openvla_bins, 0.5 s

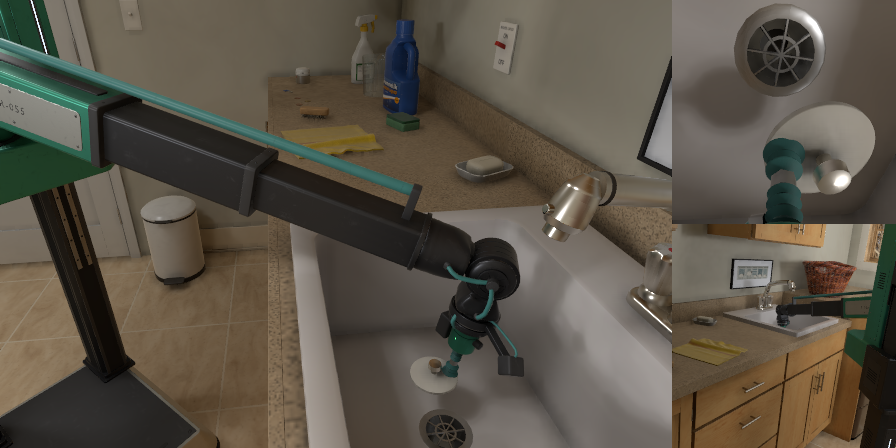R 175 227 693, -17 87 47, -83 13 -54, 0. Camera 1328, 0 -88 -48

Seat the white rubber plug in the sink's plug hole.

141 163 126 127 138 136 0
